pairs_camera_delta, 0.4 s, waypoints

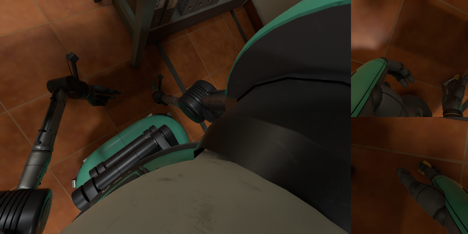R -183 -158 890, -88 -15 46, 48 -24 84, 51, tips 69 88 86, 35 146 93, 1 162 90, -25 152 86, -50 124 82. L -269 -102 653, 71 0 70, 70 -7 -71, 46, tips 15 -16 124, 24 -77 125, 7 -77 125, -10 -40 66, -21 -39 59. Base. Head -40 62. Camera 950, 33 -6 -94

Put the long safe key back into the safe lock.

R: position x=-5 y=-5 z=-2 rotation rx=+0.1 ry=-0.4 rz=+0.0 grip=-15 thumb thumb_x=+1 thumb_y=+0 thumb_z=+0 index index_x=+0 index_y=+0 index_z=+0 middle middle_x=+7 middle_y=-12 middle_z=+16 ring ring_x=+1 ring_y=-11 ring_z=+15 little little_x=+0 little_y=+0 little_z=+0 | L: position x=+0 y=+0 z=+0 rotation rx=-0.1 ry=-0.1 rz=-0.1 grip=-1 thumb thumb_x=+15 thumb_y=-8 thumb_z=+1 index index_x=+1 index_y=-11 index_z=+0 middle middle_x=+0 middle_y=-4 middle_z=+1 ring ring_x=+0 ring_y=+0 ring_z=+1 little little_x=+0 little_y=+0 little_z=+0 | base forward=+0 left=+0 turn_left=+0.0 | head pan=-0.1 tilt=+0.0
